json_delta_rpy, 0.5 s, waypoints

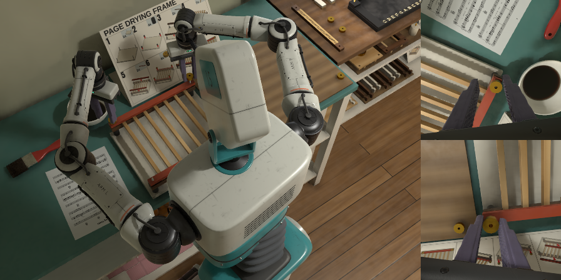R 557 -252 125, 1 0 -100, 38 93 0, 27. L 579 79 164, -1 1 -100, 90 43 -1, 42. Base. Camera -356 416 1438, 42 -35 -84, -66 -75 -2

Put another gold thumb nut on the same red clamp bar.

{"right": {"position": {"x": 0.0, "y": 0.0, "z": 0.3}, "rotation": {"roll": 0.1, "pitch": 0.0, "yaw": 0.0}, "grip": 0.13}, "left": {"position": {"x": 17.1, "y": -22.5, "z": -12.0}, "rotation": {"roll": -0.4, "pitch": -0.5, "yaw": 2.5}}}
